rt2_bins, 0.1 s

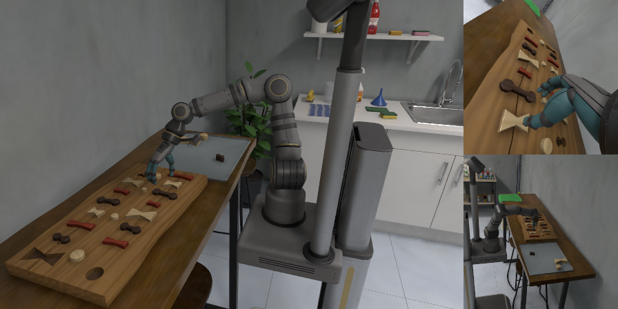R 448 96 82, 0 0 -100, 46 89 1, 54, tips 13 5 104, 20 72 105, 6 72 105. Base. Camera -6 864 580, 25 -87 -43, -96 -28 1

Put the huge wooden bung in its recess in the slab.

0 130 110 129 128 128 115 83 128 128 128 128 128 128 128 128 128 128 128 128
